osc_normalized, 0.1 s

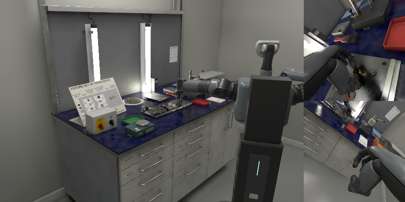R 519 -122 174, 0 1 -100, 54 84 0, 10, tips 17 28 108, 26 65 109, 6 44 75, -13 40 67. L 641 573 27, 1 1 -100, -93 -37 -1, 6, tips 17 -29 108, 25 -59 109, 6 -45 64, -14 -43 57. Base. Camera -1460 244 733, 91 26 -32, 27 -96 0

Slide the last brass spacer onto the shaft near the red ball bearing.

[0.000, 0.000, 0.000, 0.000, 0.000, 0.000, 0.79, 0.000, 0.000, 0.000, 0.000, 0.000, 0.000, 0.000, 0.000, 0.000, 0.000, 0.000, 0.000, 0.000, 0.000, 0.000, 0.000, 0.000, 0.000, 1.00, 0.000, 0.000, 0.000, 0.000, 0.000, 0.000, 0.000, 0.000, 0.000, 0.000, 0.000, 0.000, 0.000, 0.000, 0.000]
